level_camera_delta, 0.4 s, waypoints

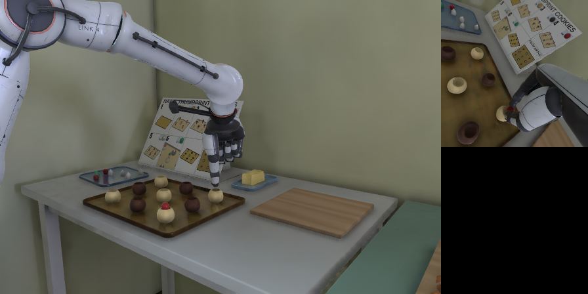R -16 268 943, 0 100 0, 2 0 100, 3, tips 22 48 177, 23 80 178, 9 64 89, -14 61 79, -31 59 72. Base. Camera 343, 0 19 98, 100 1 0

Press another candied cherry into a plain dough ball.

R499510500500500500497t501512496i502488496m500500500r500500500l501499501 B500500500
